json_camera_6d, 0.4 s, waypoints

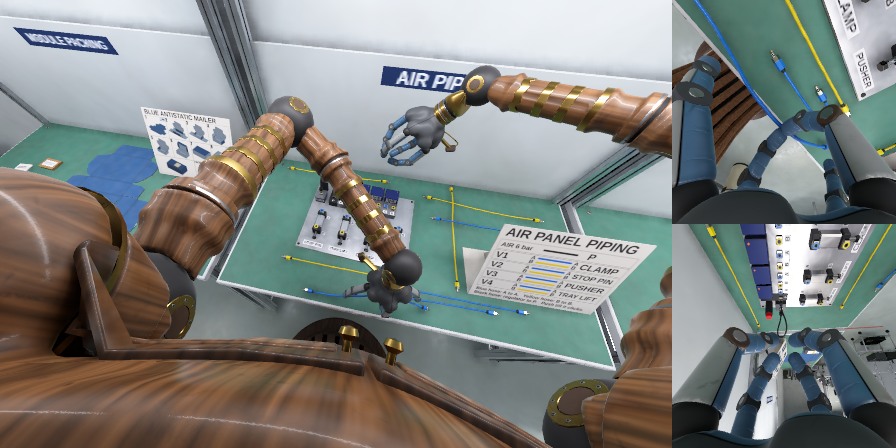R 176 -232 747, -57 31 76, -73 23 -64, 26, tips 0 -23 179, 23 0 178, 0 22 178, -23 0 178. L 149 238 746, 1 51 86, 5 -86 51, 0, tips 0 9 164, 117 0 177, 0 -8 164, -117 0 177. Base. Camera 871, 0 -50 -86
{"right": {"position": [0.176, -0.232, 0.747], "rotation": [0.375, 0.922, -0.098, -0.733, 0.230, -0.641], "gripper": 0.026, "thumb": [0.000, -0.023, 0.179], "index": [0.023, 0.000, 0.178], "middle": [0.000, 0.022, 0.178], "ring": [-0.023, 0.000, 0.178]}, "left": {"position": [0.149, 0.238, 0.746], "rotation": [-0.999, -0.042, 0.032, 0.052, -0.861, 0.505], "gripper": 0.000, "thumb": [0.000, 0.009, 0.164], "index": [0.117, 0.000, 0.177], "middle": [0.000, -0.008, 0.164], "ring": [-0.117, 0.000, 0.177]}, "base": [0.000, 0.000, 0.000]}

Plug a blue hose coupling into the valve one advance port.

{"right": {"position": [0.176, -0.232, 0.747], "rotation": [0.375, 0.922, -0.098, -0.733, 0.230, -0.640], "gripper": 0.026, "thumb": [0.000, -0.023, 0.179], "index": [0.023, 0.000, 0.179], "middle": [0.000, 0.022, 0.178], "ring": [-0.023, 0.000, 0.179]}, "left": {"position": [0.149, 0.190, 0.663], "rotation": [-0.999, -0.046, 0.027, 0.053, -0.860, 0.507], "gripper": 0.000, "thumb": [0.000, -0.010, 0.146], "index": [0.116, 0.000, 0.177], "middle": [0.000, 0.021, 0.136], "ring": [-0.115, 0.000, 0.177]}, "base": [0.000, 0.000, 0.000]}
